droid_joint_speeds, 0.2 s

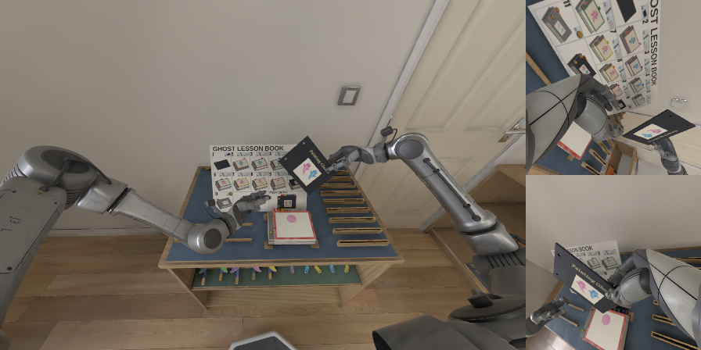R joints 10 59 9 117 91 -70 56, 565 -350 1065, -9 84 -54, 97 -6 -25, 0, tips 17 43 134, 24 59 135, 7 56 135, -12 55 131. L joints 83 34 -125 110 -46 -56 -92, 537 -109 997, 17 -97 18, -78 -3 62, 36, tips 14 -25 134, 26 -77 135, 7 -77 135, -11 -44 71. Torso joints 757. Base. Head -12 41. Camera 137 -20 1463, 73 -15 -67, -20 -98 0

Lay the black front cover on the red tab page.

[-0.05, -0.13, 0.00, 0.05, 0.07, 0.08, 0.10, 1.00, -0.005, 0.004, 0.004, 0.000, 0.000, 0.000, 0.000, 0.000, 0.000, 0.000, 0.000, 0.000, 0.25, -0.01, -0.13, -0.09, -0.14, 0.23, -0.24, 0.66, 0.000, 0.000, 0.000, 0.000, 0.000, 0.000, 0.000, 0.000, 0.000, 0.000, 0.000, 0.000, 0.000, 0.000, 0.000, 0.00, 0.00, 0.00]
